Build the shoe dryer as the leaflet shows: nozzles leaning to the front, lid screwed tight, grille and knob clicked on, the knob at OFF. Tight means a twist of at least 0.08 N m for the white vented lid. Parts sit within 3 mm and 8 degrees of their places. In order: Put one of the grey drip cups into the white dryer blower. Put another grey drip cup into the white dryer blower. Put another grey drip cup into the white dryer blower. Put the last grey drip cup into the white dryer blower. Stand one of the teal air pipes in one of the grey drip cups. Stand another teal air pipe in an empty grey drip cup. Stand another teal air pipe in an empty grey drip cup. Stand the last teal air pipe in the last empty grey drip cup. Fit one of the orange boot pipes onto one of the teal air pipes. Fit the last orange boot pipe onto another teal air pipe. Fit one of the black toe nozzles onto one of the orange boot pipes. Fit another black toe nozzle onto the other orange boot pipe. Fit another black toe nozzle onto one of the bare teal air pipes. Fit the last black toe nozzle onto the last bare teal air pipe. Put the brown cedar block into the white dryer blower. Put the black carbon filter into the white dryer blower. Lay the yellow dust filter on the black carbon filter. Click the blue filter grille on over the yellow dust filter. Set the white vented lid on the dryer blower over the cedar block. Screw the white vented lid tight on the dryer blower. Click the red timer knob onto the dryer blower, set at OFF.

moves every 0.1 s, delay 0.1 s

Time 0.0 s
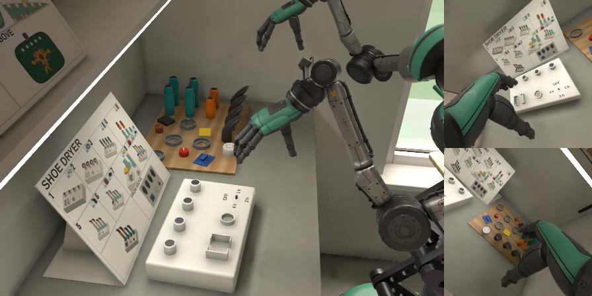C533 R544619572500600500400500496096t515488623i521606624m504606625r487607622l472604602e614639587 L525637458500600500600500504096t515512623i521394624m504394625r487393622l472396602e589651418

hold
B500498504
B500492515
B499484530
B499477545
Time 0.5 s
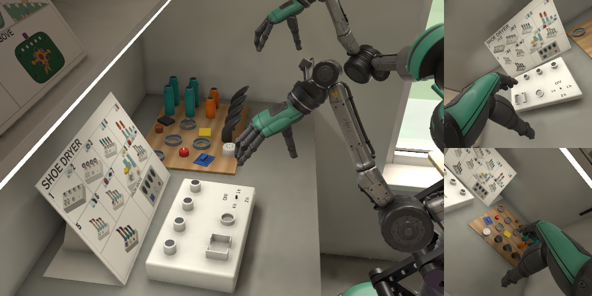C533 R541618570500600500400500493096t515488623i521606624m504606625r487607622l472604602e612639588 L525637456500600500600500507096t515512623i521394624m504394625r487393622l472396602e590651418

R500501503 B500471557
B500466566
B500463572
B500462575
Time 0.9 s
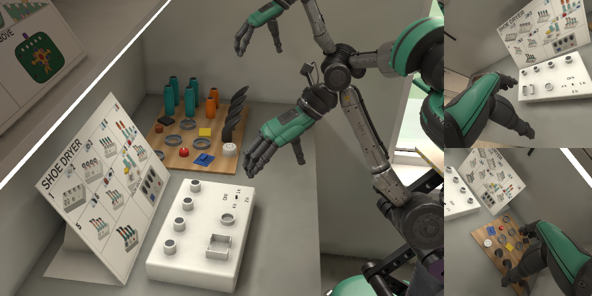C533 R525619562500600500403500476096t515488623i521606624m504606625r487607622l472604602e594639591 L529637447500600500597500524096t515512623i521394624m504394625r487393622l472396602e598651420

B500463573
B500466568
B500470560
B500475549
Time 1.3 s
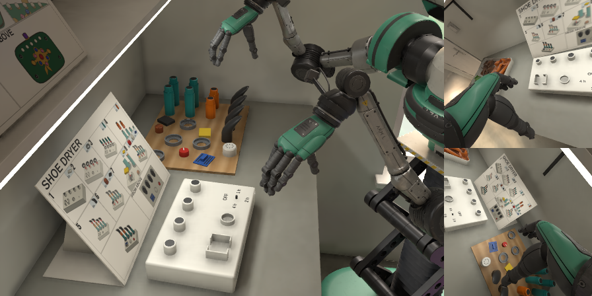C533 R509619548500600500410500457096t515488623i521606624m504606625r487607622l472604602e570639590 L536637436500600500590500543096t515512623i521394624m504394625r487393622l472396602e610651423

B499482535
B499490519
L502499499
hold
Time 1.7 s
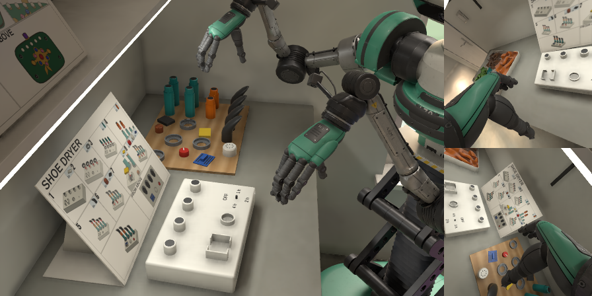C533 R502619541500600500414500449096t515488623i521606624m504606625r487607622l472604602e557639587 L539637432500600500586500551096t515512623i521394624m504394625r487393622l472396602e615651426

hold
hold
hold
hold
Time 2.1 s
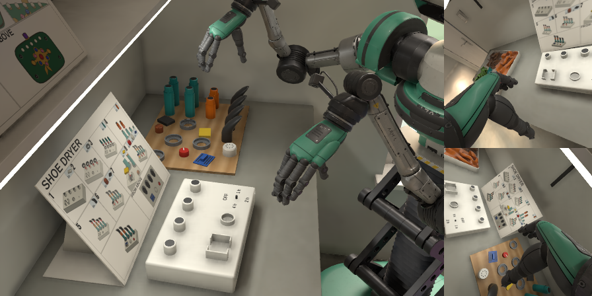C533 R503619540500600500414500449096t515488623i521606624m504606625r487607622l472604602e557639587 L540637431500600500586500551096t515512623i521394624m504394625r487393622l472396602e615651426

hold
hold
R500502500 L500502500
R499509500e500506503 L499509500e500506492
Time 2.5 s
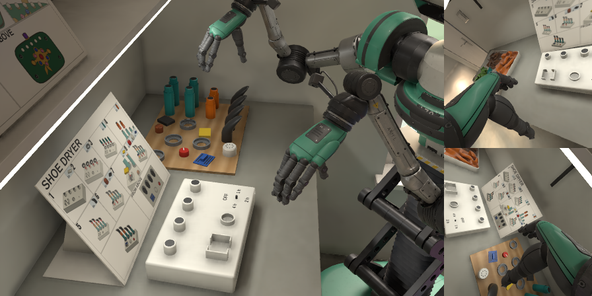C533 R503619540500600500414500449096t515488623i521606624m504606625r487607622l472604602e557639587 L540637431500600500586500551096t515512623i521394624m504394625r487393622l472396602e615651426

R499518499e499514505 L499518500e500512480
R499525499500500499500e498522505 L499527499501500499500e501515472
R499528499e499525504 L499529498e503514469
R499526499e499524503 L500526499e502513473
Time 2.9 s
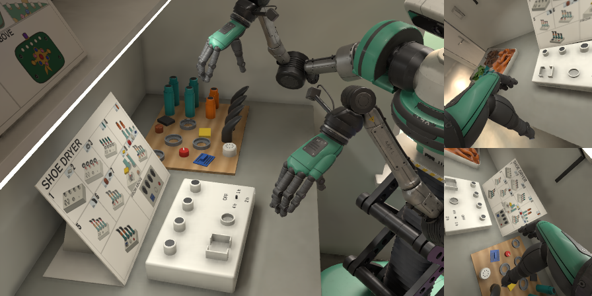C533 R502627540501600500414501449096t515488623i521606624m504606625r487607622l472604602e557645589 L539646431501600500586499551096t515512623i521394624m504394625r487393622l472396602e616655419

R500522500e497522502 L501521500e499513478
R501519501e496521501 L501519501500500500500e497512481
R501519501e495521501 L500518500e496512482
R501519500e495521501 L500519500e496512481
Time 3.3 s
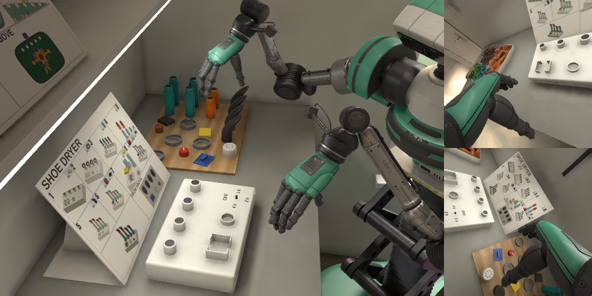C533 R502638540501600500414501449096t515488623i521606624m504606625r487607622l472604602e557655590 L539656431501600500586499551096t515512623i521394624m504394625r487393622l472396602e616661409

R501518500e495520502 L501517500e496511481
R502513501e494516503 L502512500e493510484
R502504502500500501500e495507504 L502503501500500501500e493505489
L501498501
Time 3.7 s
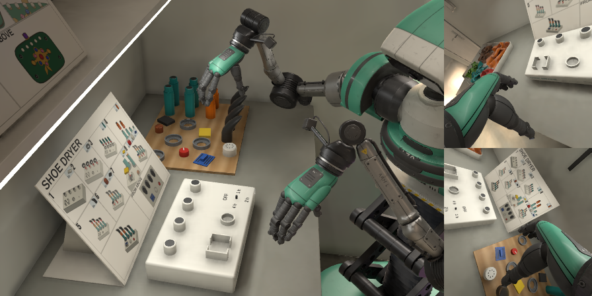C533 R503644540501600500414501449096t515488623i521606624m504606625r487607622l472604602e555663591 L540663431501600500586499551096t515512623i521394624m504394625r487393622l472396602e614666402

R501497501
hold
hold
hold
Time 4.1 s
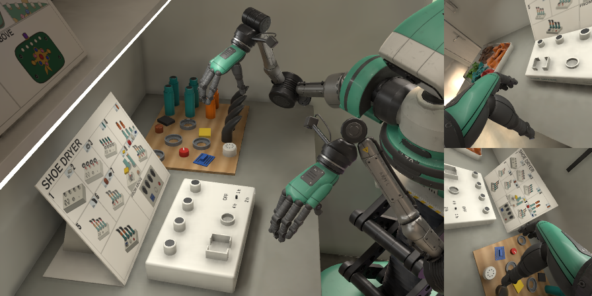C533 R503643541500600500414500449096t515488623i521606624m504606625r487607622l472604602e554663591 L540662431500600500586500551096t515512623i521394624m504394625r487393622l472396602e612666401

hold
Ri501500500r500487501l500497502
Ri502500500m501500500r500460494l502476507
Rm502500500r502439468l506444494
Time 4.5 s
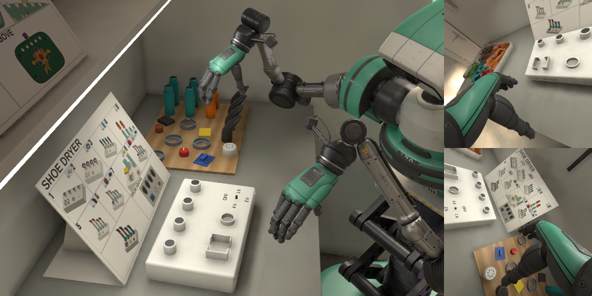C533 R503644541500600500414500449096t515488623i522605624m504606625r487599622l472602603e554663591 L540662431500600500586500551096t515512623i521394624m504394625r487393622l472396602e612666401

Ri502500500r503449451l507439465
Rr502476453l504462454
Rr501495474l501490464
Rl500501488
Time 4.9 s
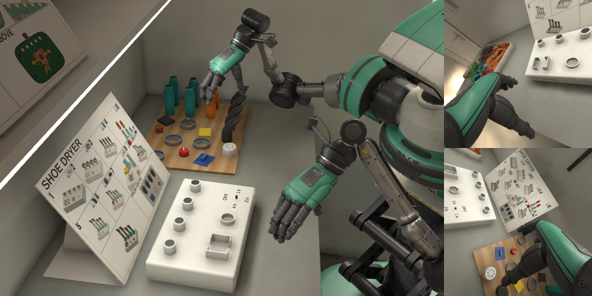C533 R503644541500600500414500449096t515488623i524605624m506606625r490540571l478538569e554663591 L540662431500600500586500551096t515512623i521394624m504394625r487393622l472396602e612666401

Rt500501500m500499500l501500497
R498502501500501500500r500500499l501500498 L502500497499501501500
R494506504500502500500i500498501l501501497e505501504 L504499494499503503500e511499490
R486511509500503500500t500502501m500498500l500500498e510500510 L508498487500507506500e523498480
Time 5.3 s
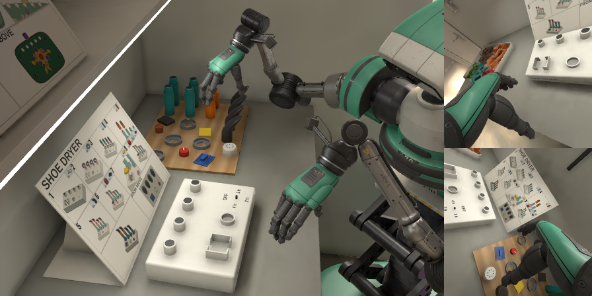C533 R502644541500600500413500450096t515489623i524605624m506605625r490540566l479538561e554663591 L540662430499600499587501550096t515512623i521394624m504394625r487393622l472396602e613666400

R479516515500505500500t500504501i500496501m500499500l500500499e513497514 L512497480499510508500e535498473
R474520518500506500500t500505501i500499500e511501511 L515496476499512510500e542502473
R471521520500507500500t500510502i500497501m500497501r500500499l500501499 L516495475499513511500e546506477
R470522519500507500500t500502500i500497500m500497500r500501500l500501500 L517496474499513511500e549509482
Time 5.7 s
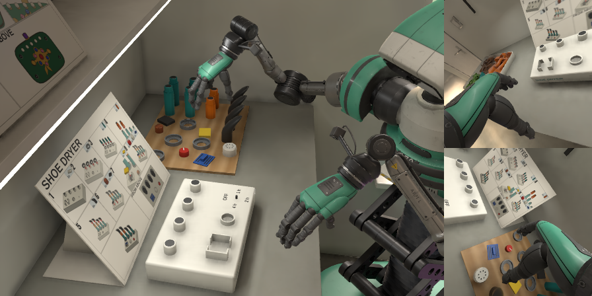C533 R493652547500600500410500457095t515494624i524602625m506604625r490540566l479539560e558663596 L544660422486599499592513537096t515512623i521394624m504394625r487393622l472396602e626666390

R472522518500507501500t500501500i500495500m500495500 L516496473499513511500
R473522517501507501500t500500499 L516496472499513511500
R472522517501508501500t500502500i500497500m500495500 L516496472499514511500
R471523518501508501500t500504500i500497500m501495500r500499500 L516496473499514511500
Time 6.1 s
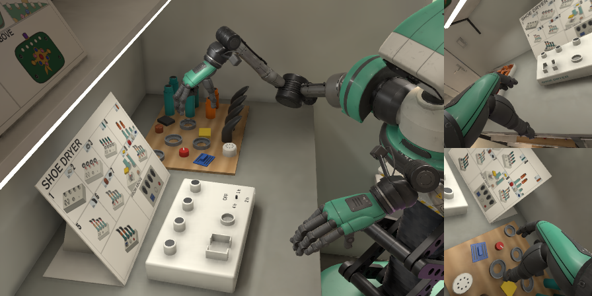C533 R481661555501600500406500466087t515497624i524597625m506599625r490541566l478540560e560666596 L550659411471596502594529518096t515512623i521394624m504394625r487393622l472396602e647669384

R471524518500507501500t500504500i500496500m501495500 L515496474499513511500
R471524518500507501500t500504500i500496500m500495500 L515495474499513511500
R472524517500507500500t500509501i500496501m500495500r500500499l501500499 L516495473499513511500
R475527514500506500500t499500500i500500499m500499500l501499500 L516495472499513511500
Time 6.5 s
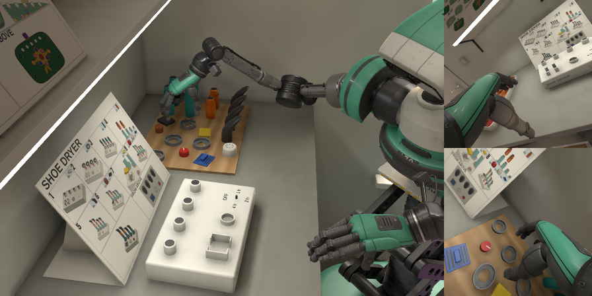C533 R469671563501600500403500476076t515501624i524592626m506593625r490540566l478540560e559666595 L556656400456590508590544498096t515512623i521394624m504394625r487393622l472396602e667669382

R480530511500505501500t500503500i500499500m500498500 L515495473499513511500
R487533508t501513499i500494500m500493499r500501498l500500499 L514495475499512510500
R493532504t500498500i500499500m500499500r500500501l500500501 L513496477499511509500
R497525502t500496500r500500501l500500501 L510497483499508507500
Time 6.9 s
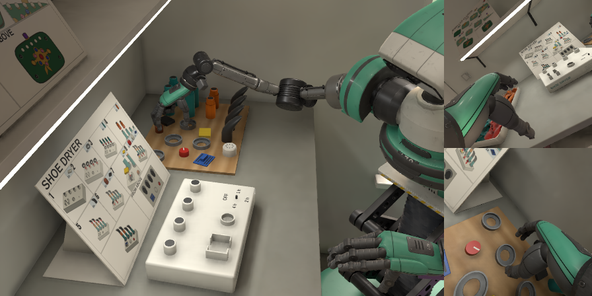C533 R462684568501600499402500482062t515511625i524588626m506587625r490540565l479539559e559668594 L562654389445582515580557482096t515512623i521394624m504394625r487393622l472396602e678671386

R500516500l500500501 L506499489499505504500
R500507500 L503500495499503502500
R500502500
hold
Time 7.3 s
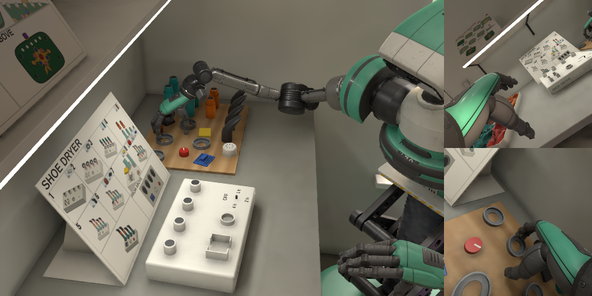C533 R461690568500600500402500482072t515503625i524590625m506590625r490540566l479539560e561672593 L564653385441579518575562476096t515512623i521394624m504394625r487393622l472396602e677675388

L500500500
hold
R499500500
R496501501
R491501501
R487500501
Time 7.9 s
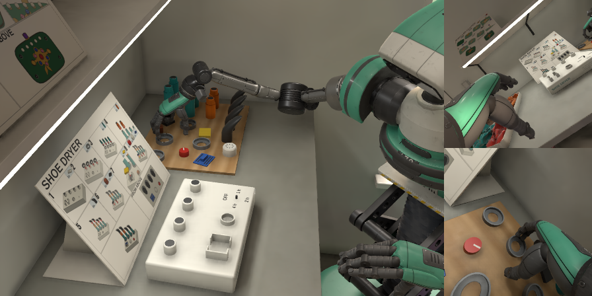C533 R460690568500600500402500482072t515503625i524590625m506590625r490540566l479539560e560671593 L564653385441579518575562476096t515512623i521394624m504394625r487393622l472396602e677675388

R486502502
R486505502
R490508501
R496511500
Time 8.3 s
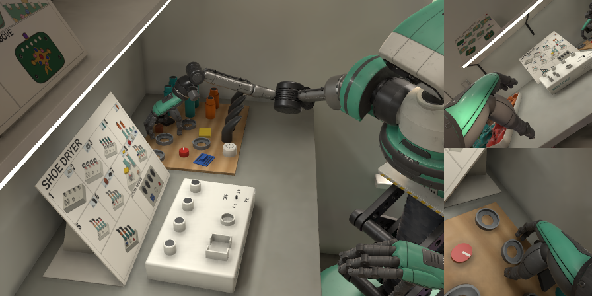C533 R455692569500600500402500482072t515503625i524590625m506590625r490540566l479539560e556669590 L564653385441579518575562476096t515512623i521394624m504394625r487393622l472396602e677675388

R500510500
R501507501
hold
R501502500
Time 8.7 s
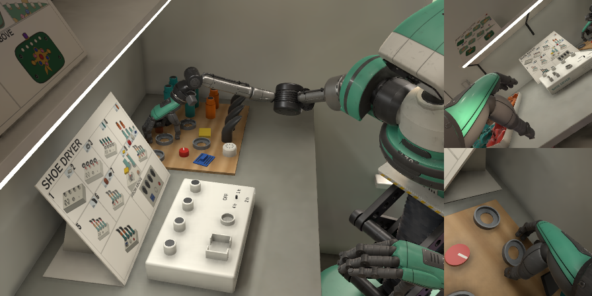C533 R454695569500600499402500482072t515503625i524590625m507590625r490540566l479539560e556671590 L564653385441579518575562476096t515512623i521394624m504394625r487393622l472396602e677675388

hold
Ri500499500m500499500
Rt500505500i500493500m500493500
Rt500510500i500488500m500488500
Ri500488500m500488500
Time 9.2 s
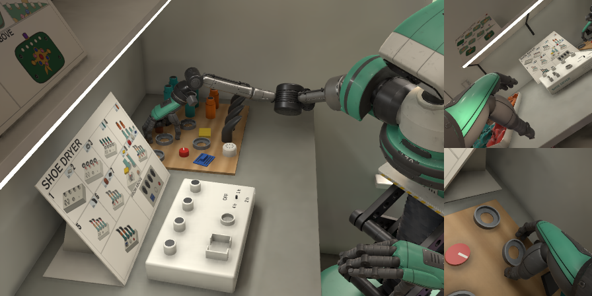C533 R454695569499600500402499482071t515504625i524588625m507590625r490540566l479539560e557671590 L564653385441579518575562476096t515512623i521394624m504394625r487393622l472396602e677675388

R500502500t500510500i500494500m500489500
Rt500510500i500495500m500495500
Rt500499500i500499500m499500500
Rt500505499i499496499m500497499r500500499l500500499
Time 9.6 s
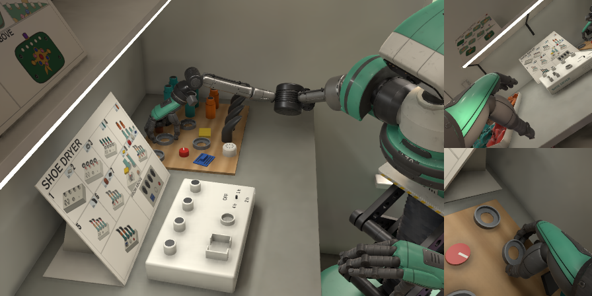C533 R454695569500600500402500482054t515510625i524578625m507578625r490540566l479539560e557671590 L564653385441579518575562476096t515512623i521394624m504394625r487393622l472396602e677675388

R500497500t501512499i499493499m500494499r500500497l501500497
R500490500t501517498i499492499m500492498
R501476498r500500497
R504464494t501519498i499490499m500491498r500500497l501500497
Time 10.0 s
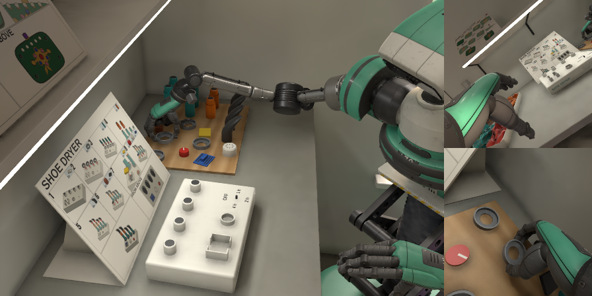C533 R454693569500600500402500482052t515510624i524577625m506577625r490540563l479539557e556670590 L564653385441579518575562476096t515512623i521394624m504394625r487393622l472396602e677675388

R511463483500498500500
R520473472500497500500r500500497
R525483463500496500500r500500497l500500498
R527488460500495500500
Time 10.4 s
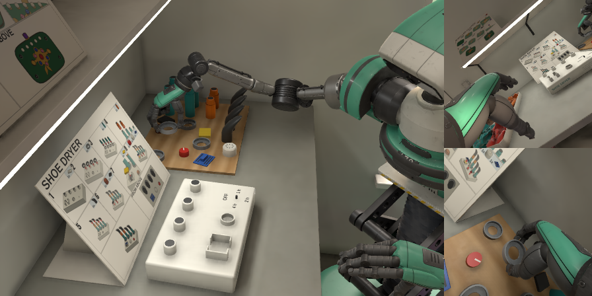C533 R459680560499600500402499479052t515510624i524577625m506577625r490540560l479539555e555667590 L564653385441579518575562476096t515512623i521394624m504394625r487393622l472396602e677675388

R528489458500495499500
R528489458500495499500r500501498l500501498
R526489458500495499500
R524490457499495499500
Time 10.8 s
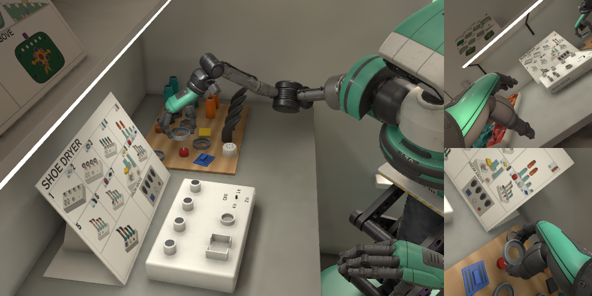C533 R471675543499600501404500472052t515510624i524576625m506577625r491540558l479540552e555669590 L564653385441579518575562476096t515512623i521394624m504394625r487393622l472396602e677675388

R521491456499495500500r499501499l500501499
R518493456500495500500
R514495455500495499500
R509496453499496499500r500502499l500501500
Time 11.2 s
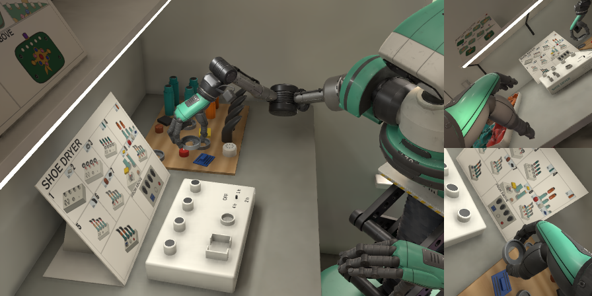C533 R479672524499600501406500465051t515510624i524576625m506577625r490541556l478541551e552669585 L564653385441579518575562476096t515512623i521394624m504394625r487393622l472396602e677675388

R503498451499496500500
R499499450499496500500
R497499450500495500500
R496499451500495500500
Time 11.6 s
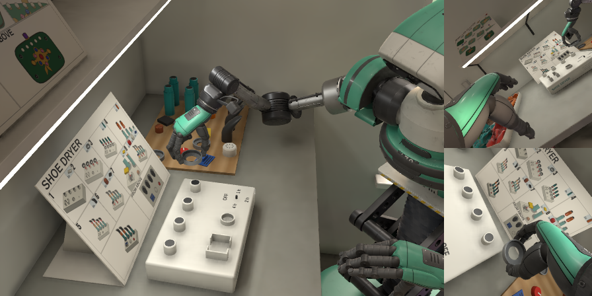C533 R479671503500600500408500460051t515510624i524576625m506577625r490543556l478542551e544670572 L564653385441579518575562476096t515512623i521394624m504394625r487393622l472396602e677675388

R495500451500496501500
R494500451499496501500
R495501452499496501500
R495501452499496500500
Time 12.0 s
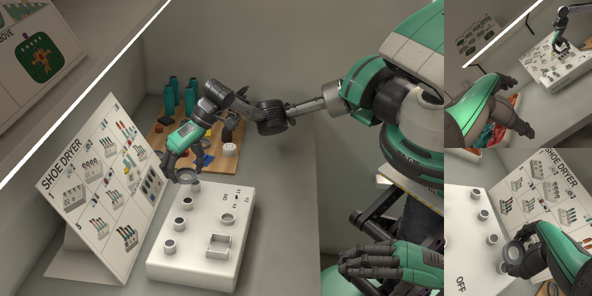C533 R477671482500600500411500454051t515510624i524576625m506577625r490543556l478542551e538669555 L564653385441579518575562476096t515512623i521394624m504394625r487393622l472396602e677675388

R495501452499496500500
R494500452499496501500
R494500452500496501500
R494499450500496501500
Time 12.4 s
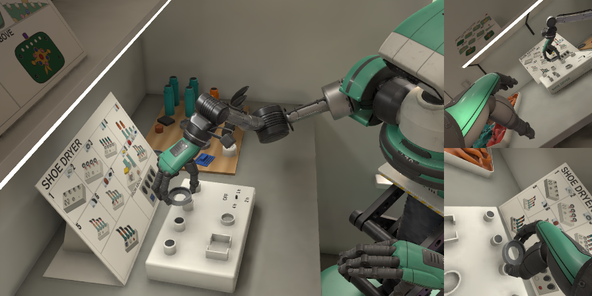C533 R474671462500600500414501449051t515510624i524576625m506577625r490543556l478542551e536665538 L564653385441579518575562476096t515512623i521394624m504394625r487393622l472396602e677675388

R494499449499496501500
R494499450499496501500
R495504457499497500500
R496510466499498500500
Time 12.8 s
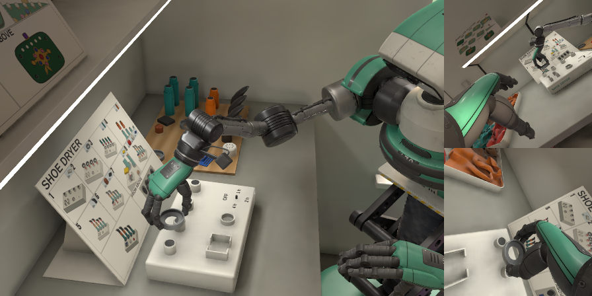C533 R472671441500600501417501444051t515510624i524576625m506577625r490543556l478542551e537656520 L564653385441579518575562476096t515512623i521394624m504394625r487393622l472396602e677675388

R498514479499498501500
R499513492499499501500
R499510500
hold
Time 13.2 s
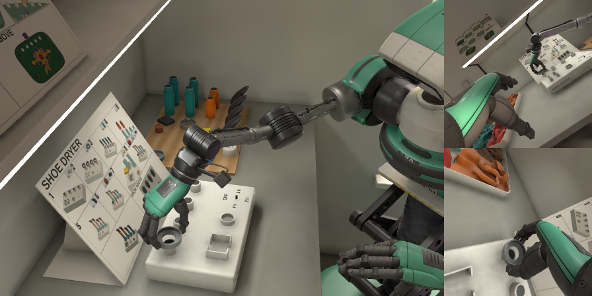C533 R471676433500600501419500442051t515510624i524576625m506577625r490543556l478542551e540652512 L564654385441579518575562476096t515512623i521394624m504394625r487393622l472396602e677675388

hold
hold
hold
R502502501
R503504501
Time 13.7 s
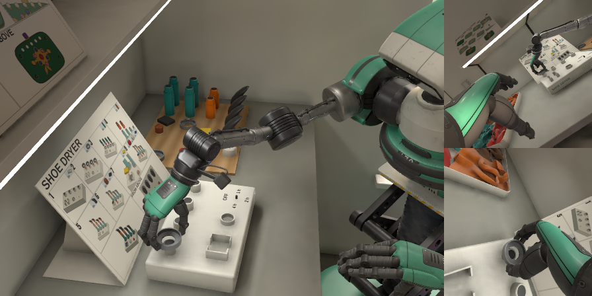C533 R471676434500600500419500442051t515510624i524576625m506577625r490543556l478542551e540653512 L564653385441579518575562476096t515512623i521394624m504394625r487393622l472396602e677675388

R501505501
R500504501
R500505501
R501505500
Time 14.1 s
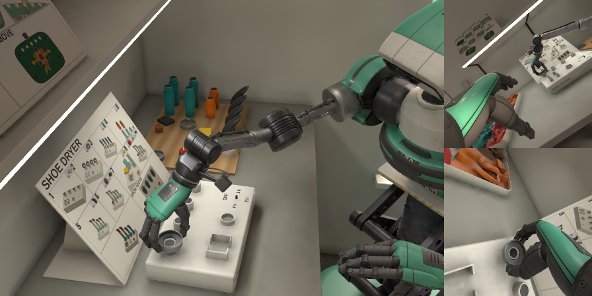C533 R471679434500600500419500442051t515510624i524576625m506577625r490543556l478542551e540655513 L564653385441579518575562476096t515512623i521394624m504394625r487393622l472396602e677675388

R501505500
R501505500
R500505501
R500505501
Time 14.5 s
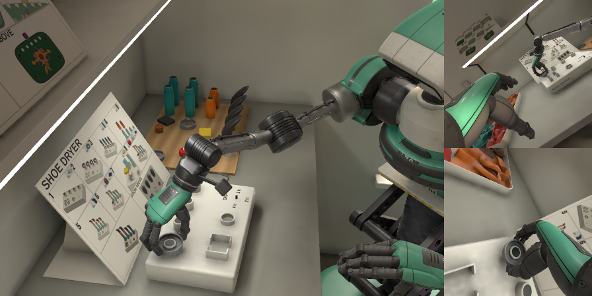C533 R471681434500600500419500442051t515511624i524576625m506577625r490543556l478542551e540656513 L564653385441579518575562476096t515512623i521394624m504394625r487393622l472396602e677675388

R501505500
R501505500
R501505500
R501505500
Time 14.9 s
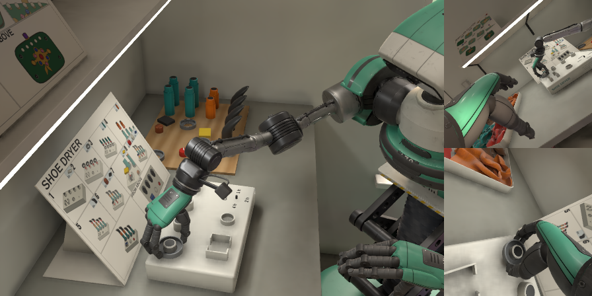C533 R471683434500600500419500442051t515511624i524576625m506577625r490543556l478542551e540657514 L564653385441579518575562476096t515512623i521394624m504394625r487393622l472396602e677675388

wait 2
Rt502516499
Rt501507500i500496500m500496500
Rt500499500i500501500m500501500
Rt500499500
Rt500498500i500502500m500502500
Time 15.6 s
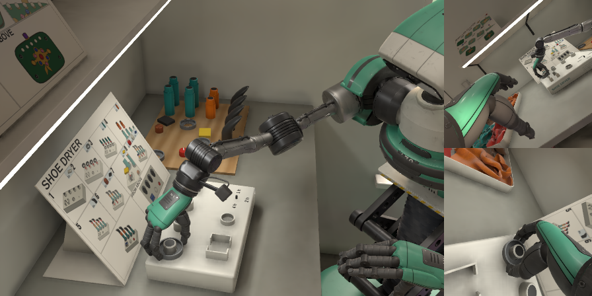C533 R471684434500600500419500442053t514510624i524577626m506578625r490543556l478542551e540658514 L564653385441579518575562476096t515512623i521394624m504394625r487393622l472396602e677675388

Rt500498500i500502500m500502500
Rt500496500i500504500m500504500
Rt501492500i500514500m500512500r500498504l501498502
Rt501495500i500516500m500513500r500499504l500499503
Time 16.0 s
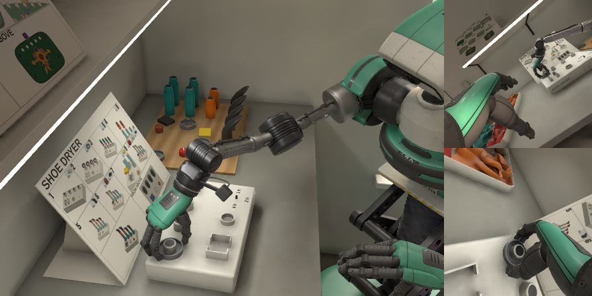C533 R472684434500600500419500442058t514507624i524579625m506581625r490543556l478542551e540658514 L564653385441579518575562476096t515512623i521394624m504394625r487393622l472396602e677675388

Rt501498500i500514499m500512500r500498507l501498506
Ri500503499m500508499l500499504
Rt500501500i500497500m500505500r500500504
Rr500500502l500500502
